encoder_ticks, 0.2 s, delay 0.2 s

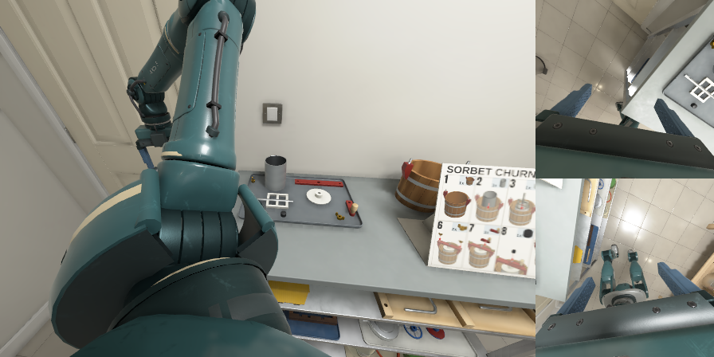R joints 111 31 -66 107 -60 115 -93, 337 -104 376, 0 0 -100, 0 -100 0, 110. L joints 152 32 79 98 -141 -62 -45, 35 647 233, 0 0 -100, 97 -23 0, 110. Torso joints 456. Base. Head 62 35. Camera 71 78 512, 39 73 -57, 88 -47 0
3309,2395,1292,3264,1363,3358,991,110,3772,2408,2947,3163,439,1337,1539,110,456,0,0,2048,2754,2441

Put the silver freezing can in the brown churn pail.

3311,2395,1293,3266,1365,3358,994,110,3775,2410,2945,3162,439,1337,1537,110,456,112,-28,1983,2754,2441
